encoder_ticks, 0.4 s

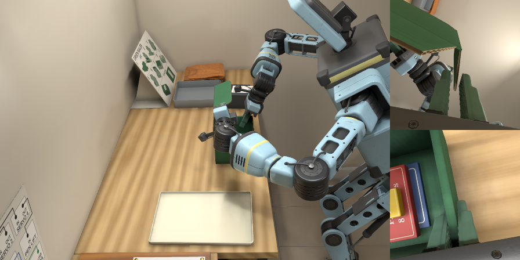R joints 121 26 -103 117 -121 76 -93, 497 -56 46, 43 8 -90, 17 -98 0, 9. L joints 86 64 -56 103 -19 46 22, 528 185 241, 18 -98 1, 25 5 97, 14. Torso joints 366. Base. Camera 266 1580 970, 23 -84 -50, -97 -22 -7
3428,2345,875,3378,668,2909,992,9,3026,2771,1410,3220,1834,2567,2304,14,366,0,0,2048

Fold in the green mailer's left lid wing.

3423,2345,870,3377,660,2905,992,0,2979,2793,1449,3088,1827,2728,2158,14,366,0,0,2048
